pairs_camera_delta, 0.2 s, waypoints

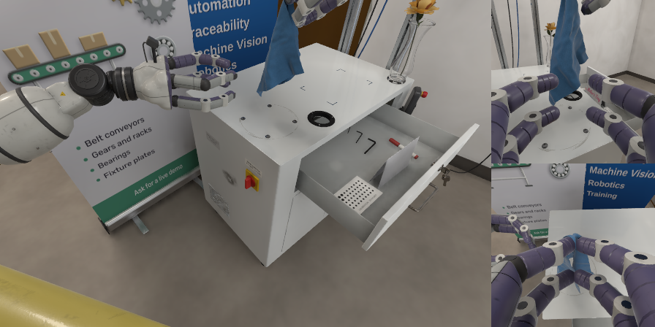R 131 -379 622, -44 10 89, 78 -44 43, 0, tips 30 -8 235, 29 16 235, -29 11 236, -29 -8 236. L -58 -237 728, 96 -12 25, 26 69 -68, 45, tips 30 36 235, 29 -35 234, -29 -35 235, -29 35 234. Camera 1402, 0 -70 -71

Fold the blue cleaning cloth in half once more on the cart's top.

R: position x=+1 y=+1 z=-1 rotation rx=+0.2 ry=-0.3 rz=+0.4 grip=+1 thumb thumb_x=+0 thumb_y=+16 thumb_z=-8 index index_x=+0 index_y=-23 index_z=-10 middle middle_x=+0 middle_y=-23 middle_z=-11 ring ring_x=+0 ring_y=+24 ring_z=-12 | L: position x=+0 y=+0 z=+1 grip=+1 thumb thumb_x=+0 thumb_y=+0 thumb_z=+0 index index_x=+0 index_y=+0 index_z=+0 middle middle_x=+0 middle_y=+0 middle_z=+0 ring ring_x=+0 ring_y=+0 ring_z=+1
